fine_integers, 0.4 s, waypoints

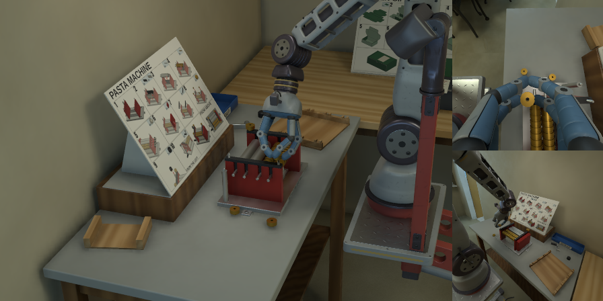R 598 149 162, 2 51 -86, 100 -1 2, 0, tips 18 -3 146, 18 7 146, -18 17 146, -18 -18 146. Base. Camera 144 1614 976, 33 -82 -46, -94 -35 -5
59824,14876,16220,-19297,-19204,-5473,0,1844,-317,14601,1842,715,14596,-1842,1657,14560,-1842,-1810,14576,0,0,0

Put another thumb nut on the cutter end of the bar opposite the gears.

59897,14039,15855,-19310,-19217,-5460,51,1844,994,13895,1842,-1141,13602,-1842,-210,13811,-1842,82,13832,15,-4,0
